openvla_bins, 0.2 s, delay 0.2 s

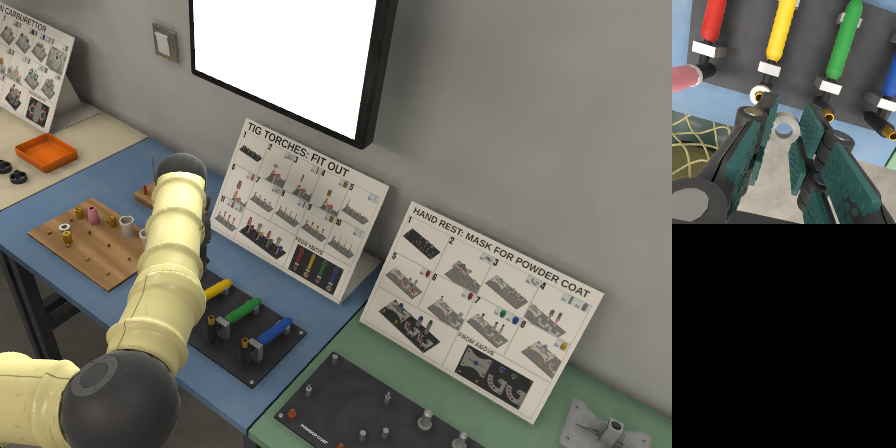R -290 94 1153, -11 75 65, 81 45 -38, 21. Base. Camera 1026, 10 -76 -64

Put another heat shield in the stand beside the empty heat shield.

137 147 133 128 128 128 38 128 128 128
